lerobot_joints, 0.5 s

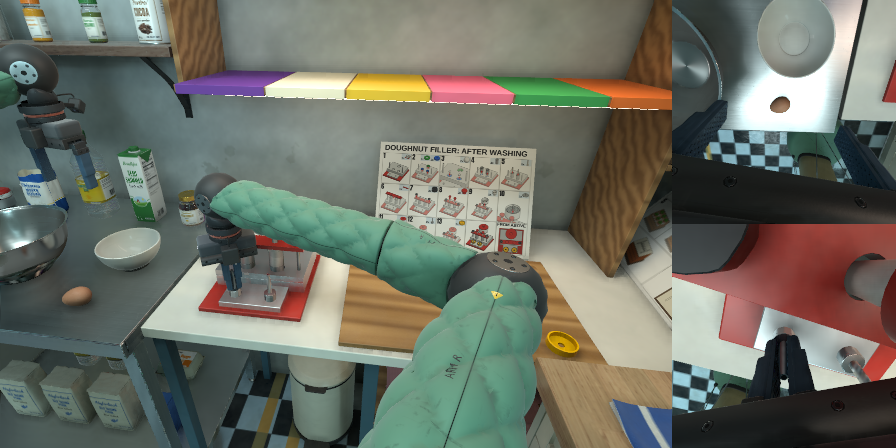R joints 83 18 -86 101 84 -93 40, 708 116 61, 0 0 -100, 68 -74 0, 9. L joints 96 71 -77 111 -82 106 -139, 674 459 270, 0 0 -100, 0 -100 0, 110. Torso joints 620. Base. Camera 202 -290 551, 83 28 -49, 32 -95 1
{"right_j1.pos": 83.3, "right_j2.pos": 18.3, "right_j3.pos": -85.7, "right_j4.pos": 100.8, "right_j5.pos": 83.6, "right_j6.pos": -93.0, "right_j7.pos": 39.5, "right_grip.pos": 8, "left_j1.pos": 96.1, "left_j2.pos": 70.9, "left_j3.pos": -77.5, "left_j4.pos": 110.9, "left_j5.pos": -81.8, "left_j6.pos": 106.2, "left_j7.pos": -138.6, "left_grip.pos": 100, "t1.pos": 620.3, "forward.pos": 0.0, "left.pos": 0.0, "turn_left.pos": 0.0}

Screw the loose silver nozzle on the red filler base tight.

{"right_j1.pos": 82.2, "right_j2.pos": 18.3, "right_j3.pos": -83.9, "right_j4.pos": 100.8, "right_j5.pos": 82.9, "right_j6.pos": -94.6, "right_j7.pos": 105.0, "right_grip.pos": 0, "left_j1.pos": 96.4, "left_j2.pos": 70.8, "left_j3.pos": -77.3, "left_j4.pos": 110.7, "left_j5.pos": -81.6, "left_j6.pos": 106.5, "left_j7.pos": -138.6, "left_grip.pos": 100, "t1.pos": 616.3, "forward.pos": 0.0, "left.pos": -0.1, "turn_left.pos": 0.0}
